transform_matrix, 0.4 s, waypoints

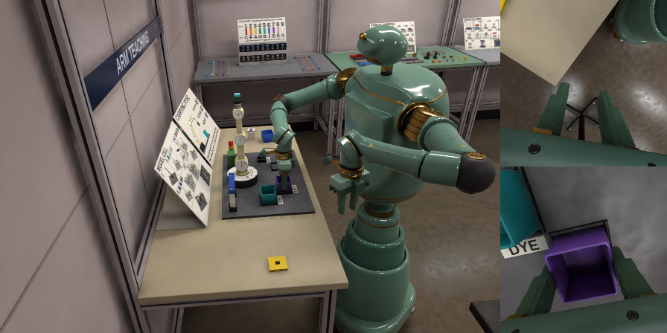R 390 -119 898, 1 1 -100, -20 -98 -1, 58. L 332 305 1050, -1 0 -100, -98 -21 1, 33. Base. Camera 813 1120 1727, -19 -85 -50, -97 25 -5
right matrix: 0.980 -0.200 0.007 0.390 -0.200 -0.980 0.008 -0.119 0.005 -0.010 -1.000 0.898; gripper: 0.058
left matrix: 0.213 -0.977 -0.006 0.332 -0.977 -0.213 -0.001 0.305 -0.001 0.006 -1.000 1.050; gripper: 0.033
base: 0.000 0.000 0.000

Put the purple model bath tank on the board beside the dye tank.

right matrix: 0.980 -0.199 0.008 0.390 -0.199 -0.980 0.010 -0.119 0.006 -0.011 -1.000 0.895; gripper: 0.050
left matrix: 0.213 -0.977 -0.007 0.333 -0.977 -0.213 0.000 0.305 -0.001 0.007 -1.000 1.050
